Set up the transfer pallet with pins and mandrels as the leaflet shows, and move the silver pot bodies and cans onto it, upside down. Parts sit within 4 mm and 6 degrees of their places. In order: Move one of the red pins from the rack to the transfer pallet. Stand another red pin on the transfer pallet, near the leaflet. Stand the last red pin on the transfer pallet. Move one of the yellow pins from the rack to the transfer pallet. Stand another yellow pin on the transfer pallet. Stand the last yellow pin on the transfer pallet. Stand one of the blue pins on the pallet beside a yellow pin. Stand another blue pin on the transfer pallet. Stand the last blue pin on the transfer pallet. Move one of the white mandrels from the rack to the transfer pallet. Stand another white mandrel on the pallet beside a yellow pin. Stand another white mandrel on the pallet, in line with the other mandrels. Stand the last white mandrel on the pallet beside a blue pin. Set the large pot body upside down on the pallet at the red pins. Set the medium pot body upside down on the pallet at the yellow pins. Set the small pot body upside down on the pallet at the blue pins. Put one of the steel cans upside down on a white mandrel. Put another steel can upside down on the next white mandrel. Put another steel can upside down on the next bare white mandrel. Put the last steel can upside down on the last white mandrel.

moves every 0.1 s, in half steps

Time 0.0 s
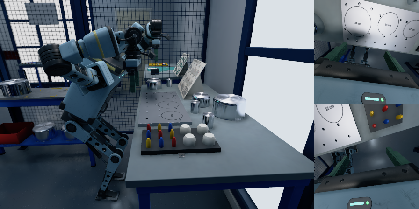C520 R475547436499600500498500400110e404512417 L499525548500600499499499400110e478497617

hold
L499506522500496500500
L498512554500492498500
L499518584500488496500
L499524602502486496500e491512600
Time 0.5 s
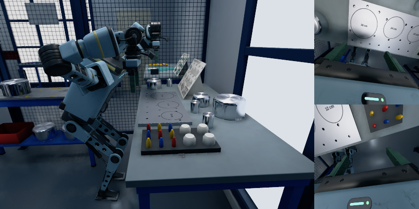C520 R475547436499600500498500400110e404512417 L499528561502600499506499400110e478498628

L497526608502486496500e483514605
L497524608502486496500e479518601
L497524608502484498500e475524597
L497526608502484498500e469528593
L497526606502484496500e463530589
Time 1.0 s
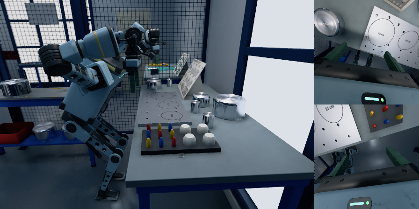C520 R475547436499600500498500400110e404512417 L498536591506600501520500402110e472504656

L497524606502484496500e459532585
L497524608502486496500e455536581
L497526608504486496500e452540578
L499526608504484496500e448542572
L499524606502484496500e446544566
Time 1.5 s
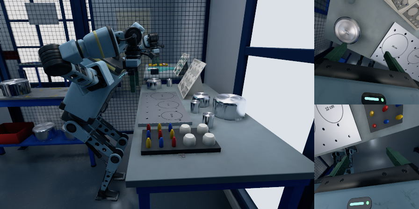C520 R475547436499600500498500400110e404512417 L498543620510599504534501406110e459515678

L497524606502484498500e442546562
L497526608502486496500e440548556
L497526608502486496500e440550550
L497524608502484496500e441548542
L497524606502484496500e441546536
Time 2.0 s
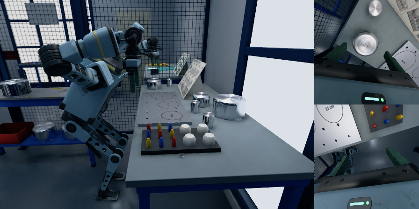C520 R475547437499600500498500400110e404512417 L497549649512599507547500412110e443528693

L497526606504486496500e447548530
L499524596504486496500
L499520582502488496500
L498512554502492498500
L499504524
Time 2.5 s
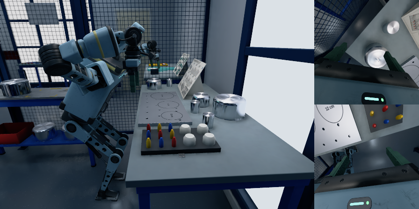C520 R475546437499600500498500400110e404512417 L496555670514599510556500417110e431538698

L502500506
hold
hold
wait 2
R500502500
Re500496496 L500502500e494492502
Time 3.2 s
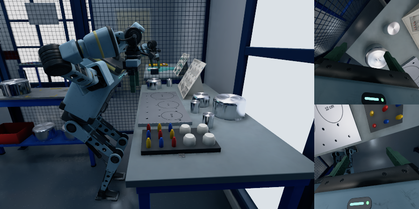C520 R475547437499600500498500400110e404512417 L496555670514598510556501417110e431538698

Re500490494 Le490486502
Re500488494 Le488484502
R500504500e500490494 Le488482502
Re500486494 L500502500e488480502
Re500484492 Le486476502
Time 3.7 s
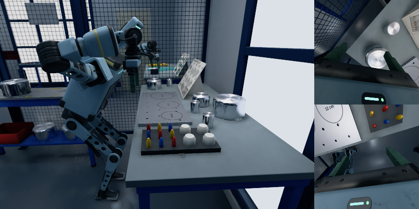C520 R475547436499600500498500400110e403509415 L496555670514598510556501417110e428533699

Re500482492 Le486472502
Re500480492 Le486470502
R502502500e500478492 Le484468502
Re500478492 L500502500e484466502
Re500478492 Le486464502
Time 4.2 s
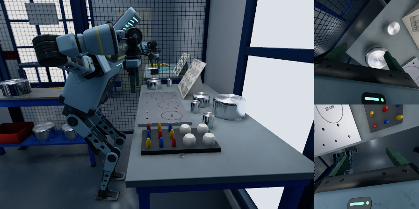C520 R475547437499600500498500400110e403503413 L496555670514598510556501417110e425525700

Re500476492 L500502498498500500500e486462500
Re500476492 Le486460500
Re500478494 L500500500e488460500
Re502482494 Le490462500
Re502486496 L500498500e492466500
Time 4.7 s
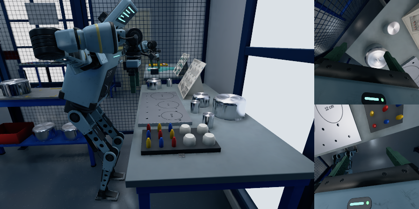C520 R475547437499600500498500400110e403498411 L496555670514599509556500417110e422514700

R500496500e500486496 Le494470500
R500498500e502490496 L500498500e496476500
Le496480500
L500498500
R500498500
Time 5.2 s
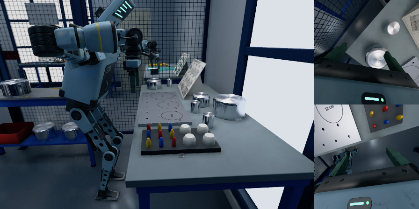C520 R475547437499600500498500400110e403495410 L496555670514599510556500417110e421508700

R500496500
hold
hold
hold
R517524483500498500460
R535550469500496500460e526530495
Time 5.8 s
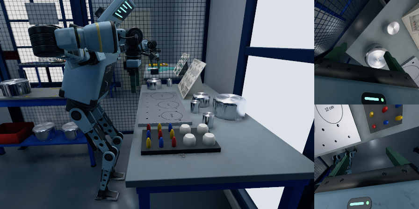C520 R477548435499600500499500400101e404497410 L496555670514599509556500417110e421508700

R543564463500494500460e532502501
R545560463498494498473e532462509
R545558465498494498500e540456513
R543554467500494498500e542478511
R537546469500496498500
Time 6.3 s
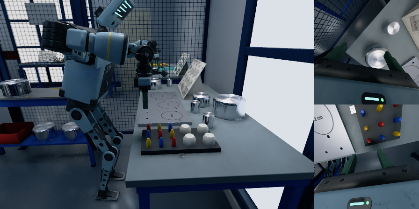C520 R488565426499600500504500400060e414492412 L496555670514599510556500417110e420507700

R521528481
R508508494
hold
hold
hold
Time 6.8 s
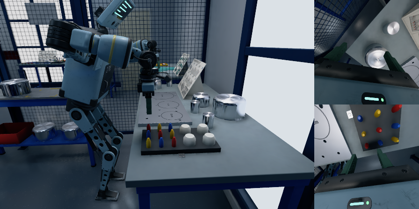C520 R490569423500600500505500400060e417491412 L496555670514599509556500417110e420508700

R502500500 L500500500
hold
R500498498
R498496496
R496496494
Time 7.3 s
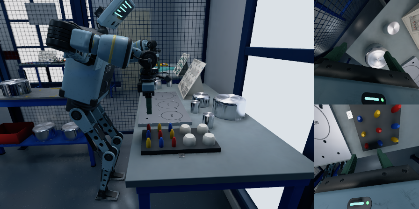C520 R491568423500600500504500400060e417492412 L496555670514599509556500417110e420508700

R494496492500502500500
R492494490500504500500e488498498
R492492488498504500500e488498498
R492492486498504498500e488498498
R490492484500504498500
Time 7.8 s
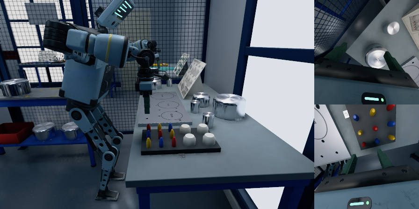C520 R489567420500600499502499400060e414492412 L496555670514599509556500417110e420508700

R488492484500504500500
R486492484500506500500e484506497
R486492484500506500500
R486492486500506500500
R486494486
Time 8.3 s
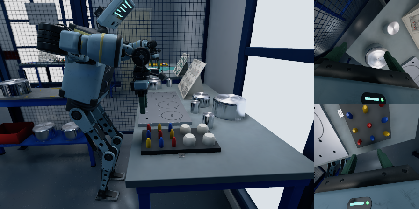C520 R485565416501600499497499400060e409494411 L496555670514599509556500417110e420508700

R486494488502504500500e484512497
R486496490502506500500e482520495
R486498492502504500500e484522495
R488496492502504500500e486518496
R490500496504504500500e488522496
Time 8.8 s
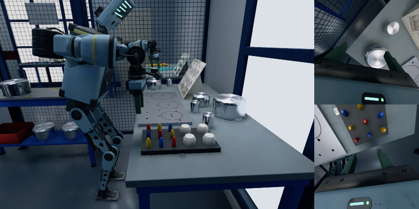C520 R481563413501600501493501400060e404498409 L496555670514599509556500417110e420507700

R492500500e488522496
R494498500502502500500e490522496
R496502504504500502500e500520498
R498500506e500522498
R500500508502500500500e500522498
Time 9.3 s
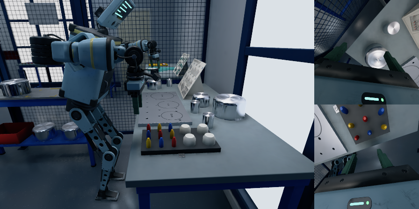C520 R480564414500600504492504400060e403504409 L496555670514599510556500417110e420508700

R504494508502498500500e502520498
R502500512e506520498
R506496512502498500500e508516498
R508494512502496500500e508514498
R508494514e512514498
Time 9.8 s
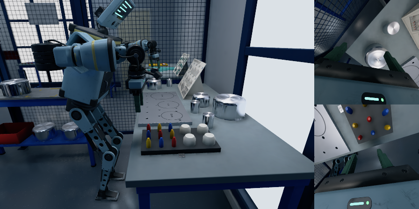C520 R481562417501600506494506400060e404508408 L496555670514599510556500417110e420508700

R510492514500496500500
R510490512500494500500
R510488512500494500500
R512490512498496500500
R512488510496496500500
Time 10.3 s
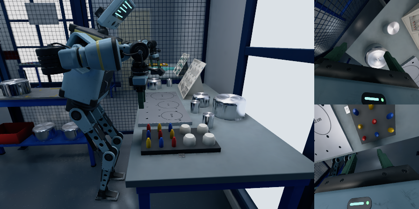C520 R484560420500600506498506400060e408511408 L496555670514599510556500417110e420508700

R510486510498494500500e516504500
R508486508498496500500e514500500
R508486506496496500500e514498500
R508490508e514500500
R508488506498496500500e510496500
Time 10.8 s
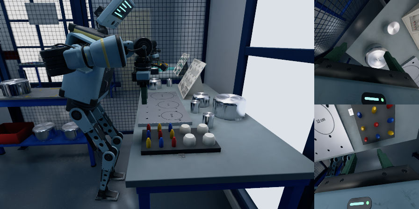C520 R487556422500600503502503400060e411512409 L496555670514599510556500417110e420507699

R506490504498496500500e508494500
R504490504496498500500e508494500
R504492504e506496498
R504494504498498500500e504498498
R504494502e504496498
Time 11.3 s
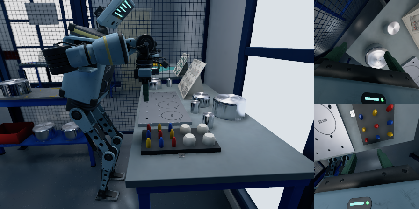C520 R488554423500600500504500400060e413511409 L496555670514599510556500417110e420508700

R502494500
hold
hold
R500536500500500500475
R502574500
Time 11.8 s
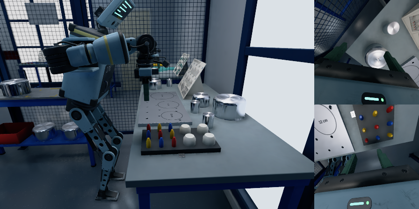C520 R488556423500600500505500400053e413511409 L496555670514599509556500417110e420508700

R502596500
R502602500
R500606500
R502604500498500498500
R502590500
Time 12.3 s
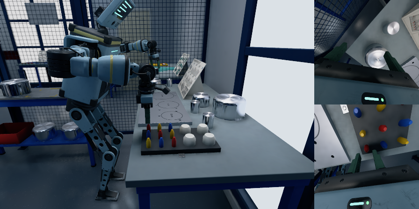C520 R489583423500600500505500400035e414514409 L496555670514599509556500417110e420508700

R500568500
R500538500
R500514500
hold
hold
hold
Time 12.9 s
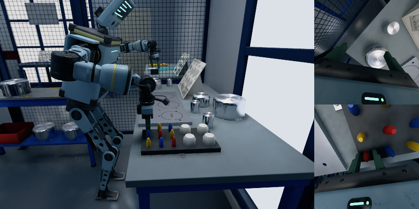C520 R489593423500600500505500400035e416516410 L496555670514599510556500417110e420508700

R500500500500500500465
hold
hold
hold
hold
hold
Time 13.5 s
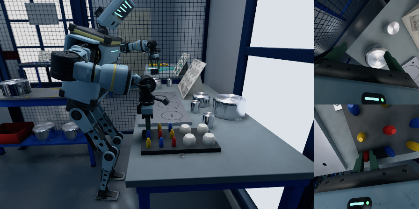C520 R489593423500600500505500400016e416516410 L496555670514599510556500417110e420508700

R500490500
R500474500
R500454504
R500438514
R501442540
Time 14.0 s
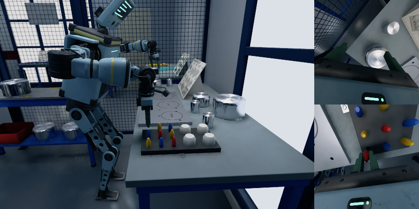C520 R489582425501600499505499400016e414515409 L496555670514599510556500417110e420508700

R506464576
R509486600
R509498608e544502509
R507502608502498500500e550502512
R507502608e559506518
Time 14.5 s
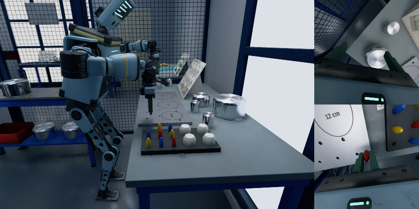C520 R491579452500600500506500400016e424515411 L496555670514599510556500417110e420508700

R507504608e567510524
R509504608
R509504610
R507504610
R507504608
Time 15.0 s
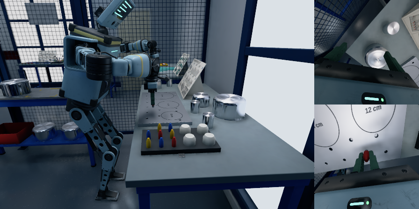C520 R493580482500600500506500400016e443519420 L496555670514599510556500417110e420508700

R507504608e580508556
R507504608
R509502608
R509502608
R507504608500498500500
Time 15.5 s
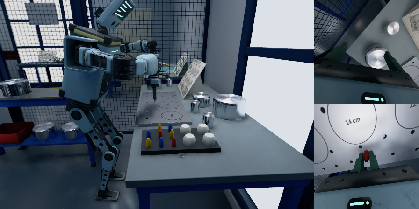C520 R495581511500600500506500400016e464522437 L496555670514599510556500417110e420508700

R507504608e563506588
R507504608e555504588
R507502608e549506593
R507504608e541508595
R507502608e535506597
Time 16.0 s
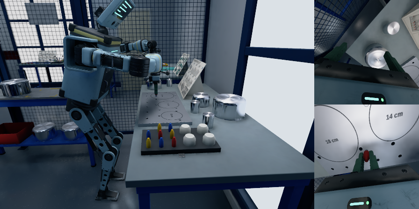C520 R497582540500600499506499400016e479524463 L496555670514599510556500417110e420508700

R507502608e527506599
R507504606e521506601
R509502606e515502602
R507504596
R504502580502498498500
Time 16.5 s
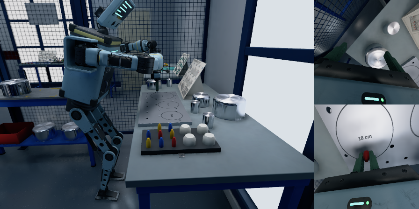C520 R499583568500600499507499400016e484526490 L496555670514599510556500417110e420508700

R504500554
hold
R500500504
hold
hold
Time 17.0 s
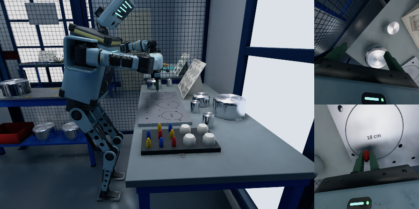C520 R499583572501600500507500400016e484526497 L496555670514599510556500417110e420508700

B500498505
B501494519
B503488537
B504483551
B504480558
